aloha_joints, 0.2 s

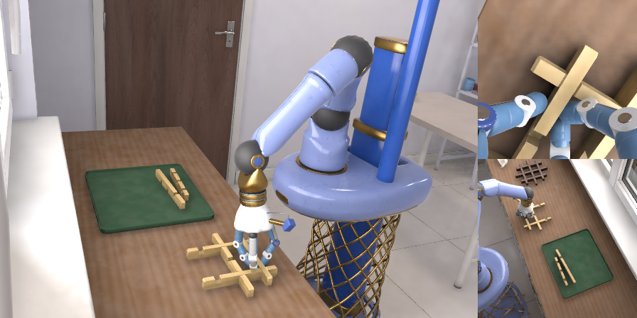R joints -56 47 -37 101 52 50 -3, 465 271 800, -6 18 -98, 99 -10 -8, 10, tips 0 -19 146, 6 7 142, -8 8 143. Torso joints 480. Base. Camera 998 979 1436, -50 -77 -40, -86 51 10
[-0.973, 0.812, -0.654, 1.762, 0.899, 0.874, -0.058, 0.07, 0.000, -0.019, 0.146, 0.006, 0.007, 0.142, -0.008, 0.008, 0.143, 0.480, 0.000, 0.000, 0.000]

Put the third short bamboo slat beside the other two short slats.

[-0.974, 0.818, -0.652, 1.759, 0.898, 0.875, -0.056, 0.10, 0.000, -0.020, 0.146, 0.009, 0.009, 0.143, -0.009, 0.008, 0.143, 0.480, 0.000, 0.000, 0.000]
